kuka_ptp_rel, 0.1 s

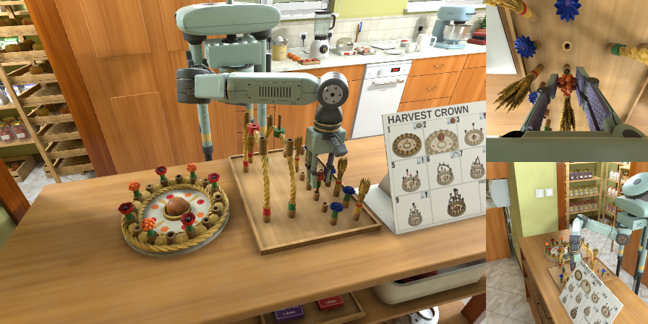R joints 37 109 -86 98 -71 91 62, 716 122 87, 0 0 -100, 0 -100 0, 30. Torso joints 617. Base. Camera 1245 -202 522, -82 17 -54, 23 97 -4

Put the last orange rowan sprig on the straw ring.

PTP_REL {A1 -0.05, A2 0.47, A3 0.50, A4 -0.49, A5 0.52, A6 0.56, A7 -0.22}
GRIP(26.6)
